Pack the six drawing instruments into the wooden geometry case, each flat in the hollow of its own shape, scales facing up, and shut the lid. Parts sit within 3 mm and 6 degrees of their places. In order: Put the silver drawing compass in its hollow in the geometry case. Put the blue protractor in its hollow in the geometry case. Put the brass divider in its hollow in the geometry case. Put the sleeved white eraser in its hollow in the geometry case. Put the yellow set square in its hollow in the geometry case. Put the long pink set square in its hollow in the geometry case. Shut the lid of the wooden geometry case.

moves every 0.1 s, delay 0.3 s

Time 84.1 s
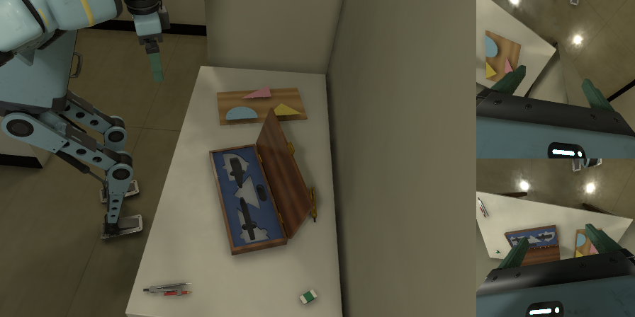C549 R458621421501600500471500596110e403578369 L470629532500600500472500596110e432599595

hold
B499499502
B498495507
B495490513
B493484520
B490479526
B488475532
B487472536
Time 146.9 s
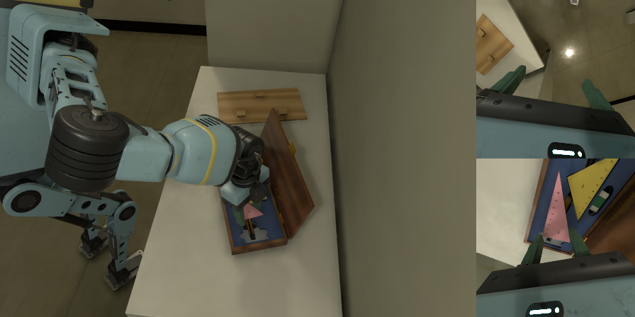C549 R513688362510599491568500573049e453594332 L445629521500600500428500569110e381599557

hold
hold
hold
R501503500500500499500
R502506500
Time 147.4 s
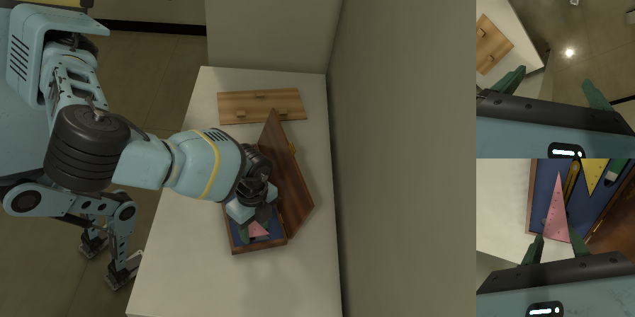C549 R516691354509599490574500567049e454594332 L445629522500600500428500569110e381599557

R502507500499500499500
R501507500e502505500
hold
R500501500
hold
hold
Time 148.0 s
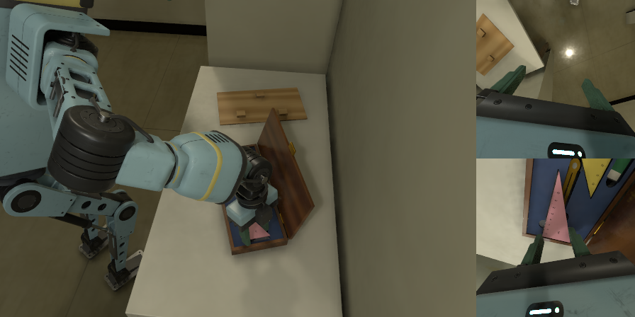C549 R516694354510599489574500567049e455596332 L445629522500600500428500569110e381599557

R500500500500500500515
R500500500500500500503
hold
hold
hold
hold
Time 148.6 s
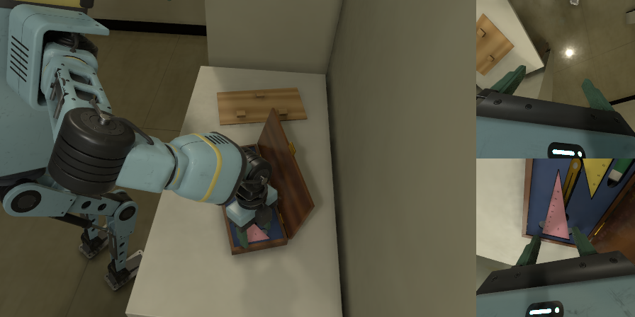C549 R516694354510599489575500567063e455596332 L445629522500600500428500569110e381599557

hold
R500495500501498500500
R500487500501496500500
R501476502501492501500
R502466504501488502500
R506459511501484502500
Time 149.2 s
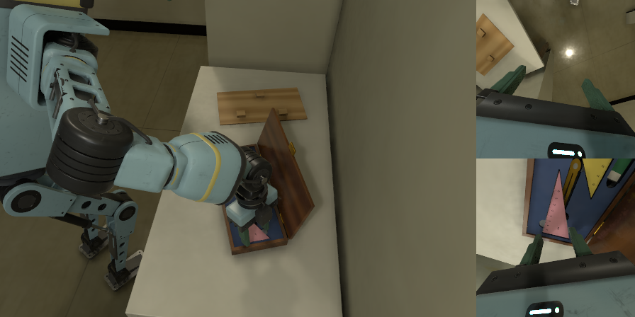C549 R516692354510599490573499568052e454596332 L445629522500600500428500569110e381599557

R510456518502480503503e497498499
R515459527502476504500e506504501
R519465533502475503494
R522472539501474503500
R523476541501475504500
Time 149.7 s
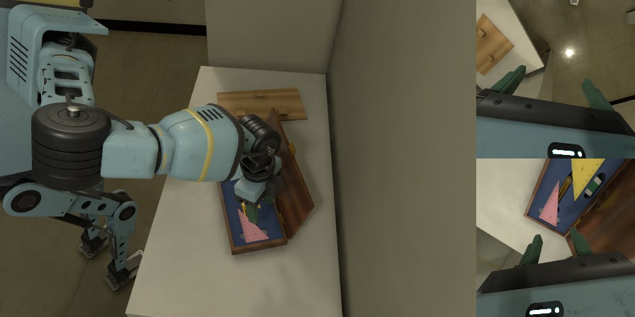C549 R519672360509599495550499586055e450592331 L445629522500600500428500569110e381599557

R523478543501475504500
R522480541500476504500
R520483536500478503500
R516487530500482502500
R510496519500489501503
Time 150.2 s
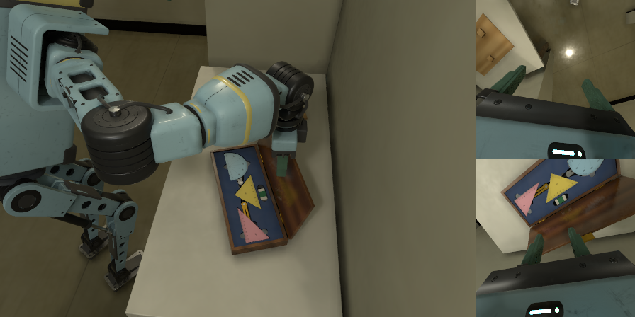C549 R531657382504600501504499600048e464597337 L445629522500600500428500569110e381599557

R505505509499495501500
R502506503499498500495
hold
R500500500
hold
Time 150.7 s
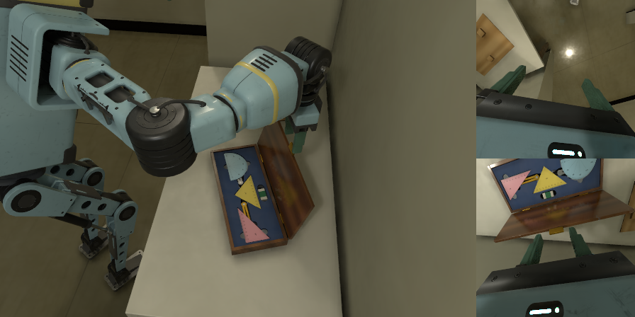C549 R537654393500600500480500598051e477603346 L445629522500600500428500569110e381599557

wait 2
R500502500
R500506500501500500500
R500510500
R500512500501499501500
R500511500
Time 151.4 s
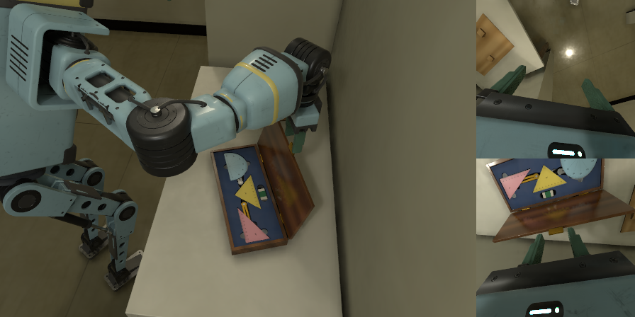C549 R537655393501600500480500598046e477603346 L445629522500600500428500569110e381599557

R500508500
hold
R500501500
R500500500500500500483
hold
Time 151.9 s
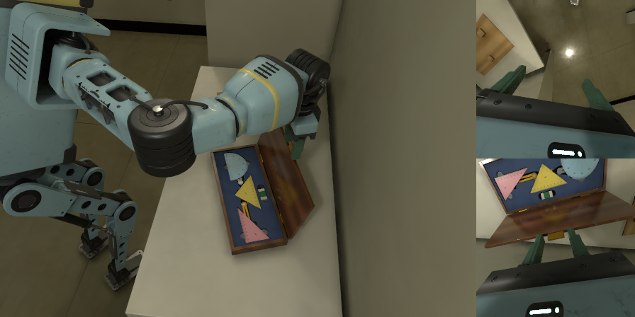C549 R537660393500600502479498598046e477604346 L445629522500600500428500569110e381599557

hold
hold
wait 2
R495498499
R489497498499500500497
R481496496
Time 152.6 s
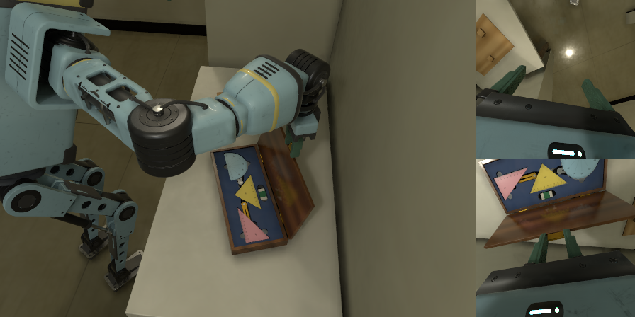C549 R537660393500600502479498598032e477604346 L445629522500600500428500569110e381599557

R473496494e481492485
R465499492
R460503491
R456509490
R454516490
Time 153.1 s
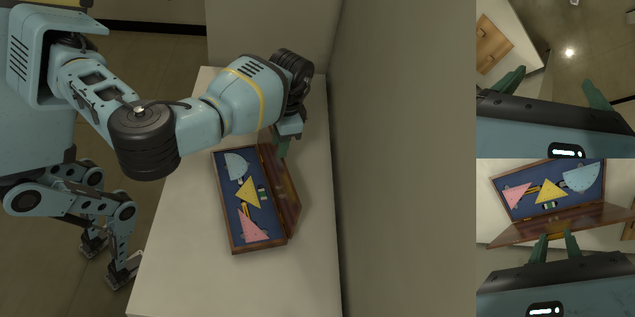C549 R528659391500600501480499598032e471600341 L445629522500600500428500569110e381599557

R456523490e471490487
R461529491500500500500
R467533492
R473535494
R480533495
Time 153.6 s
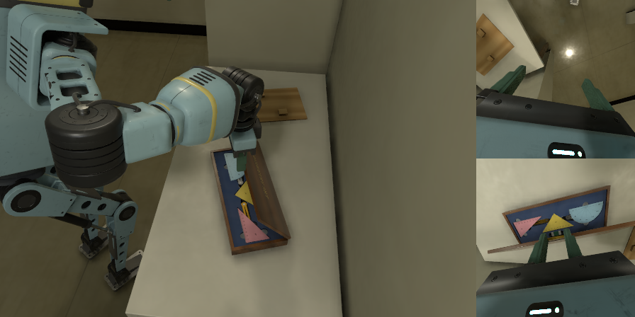C549 R504667386500600501480499598032e455593333 L445629522500600500428500569110e381599557

R485530497e504504501
R490525498e506506501
R494519499
R496515499
R497511499
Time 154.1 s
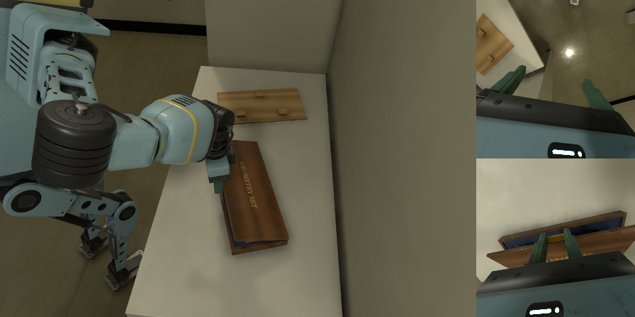C549 R492685384501600501480499598032e450591331 L445629522500600500428500569110e381599557

R498508499
R498506500
R498505500
R499504500
R499503500
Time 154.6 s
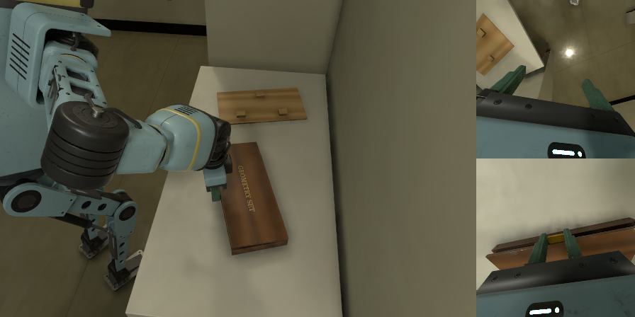C549 R491692383501600501480499598032e453593332 L445629522500600500428500569110e381599557

R499502500
R499502500500499501500
R499502500
R499502500
hold
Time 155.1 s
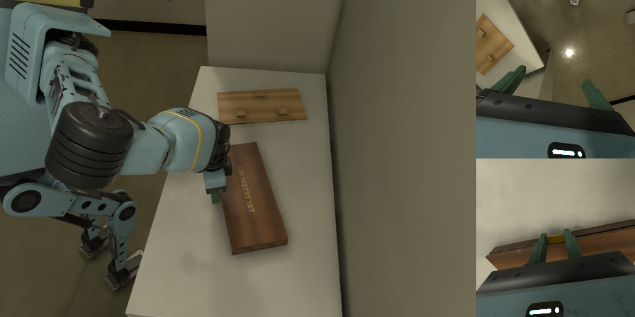C549 R491694383501600501480499598032e455594332 L445629522500600500428500569110e381599557

R499501500
R499501500
hold
hold
R500500500500500500500
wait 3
R500500500500500500512
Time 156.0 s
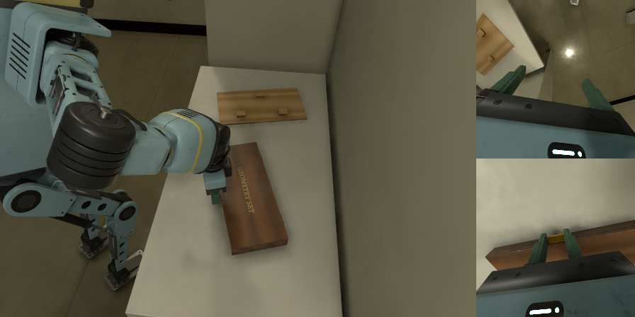C549 R491695383501600501480499598032e455594333 L445629522500600500428500569110e381599557

hold
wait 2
R500498500
R500493500500500501500
R498485499500500501511
R496473499
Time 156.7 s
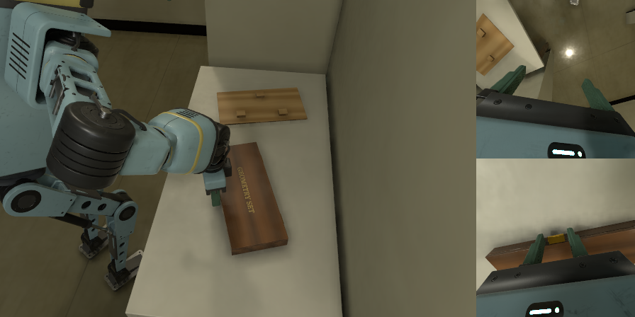C549 R490695383501600501480499598044e455594333 L445629522500600500428500569110e381599557

R494464499500500500519
R491462498e474488494
R490467498500500500511e475491494
R493476499e482494497
R496486499
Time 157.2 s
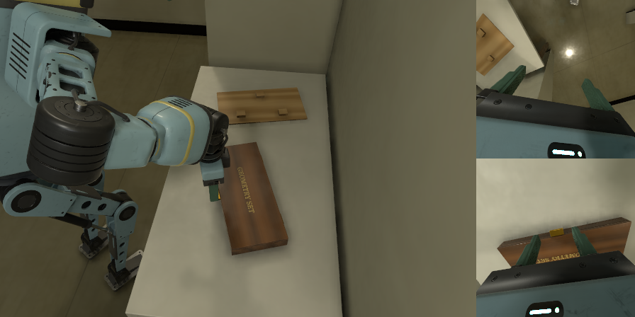C549 R489683383500600501480499598069e448589331 L445629522500600500428500569110e381599557

hold
R500499500
hold
hold
hold
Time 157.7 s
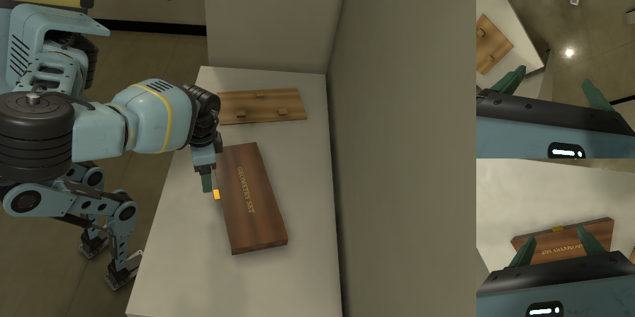C549 R485672382500600501479499598080e440586329 L445629522500600500428500569110e381600557

hold
hold
hold
hold
hold
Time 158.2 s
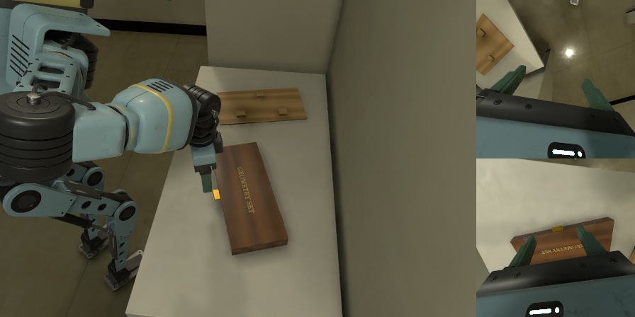C549 R485672382500600501479499598080e440586329 L445629522500600500428500569110e381600557

hold
hold
hold
hold
hold
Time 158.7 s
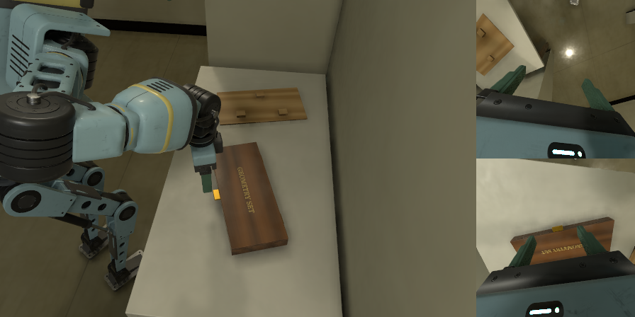C549 R485672382500600501479499598080e440586329 L445629522500600500428500569110e381600557

done
